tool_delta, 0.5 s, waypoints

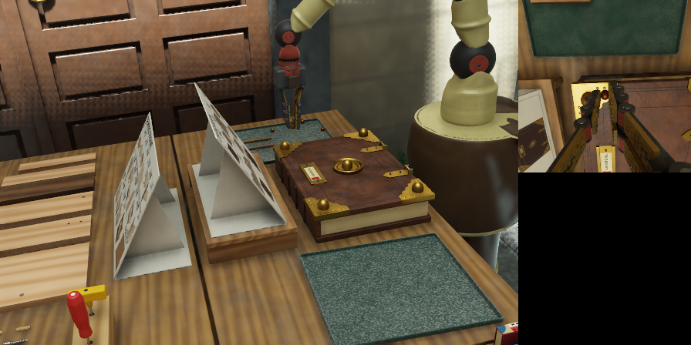R 52 699 1670, -1 100 0, 98 0 22, 12. Base. Camera 1720, -3 46 89, 100 7 0

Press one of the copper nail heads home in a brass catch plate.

R399566503499499500488 B500500500
